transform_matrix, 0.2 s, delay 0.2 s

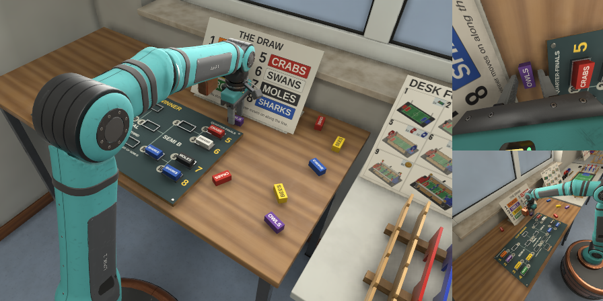R 740 211 827, 0 0 -100, -97 -24 0, 42. Camera 108 -400 1556, 49 51 -71, 72 -69 0
matrix: 0.237 -0.972 -0.002 0.740 -0.972 -0.237 -0.002 0.211 0.002 0.002 -1.000 0.827; gripper: 0.042

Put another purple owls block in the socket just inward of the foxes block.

matrix: 0.237 -0.972 -0.001 0.740 -0.972 -0.237 -0.002 0.211 0.001 0.001 -1.000 0.824
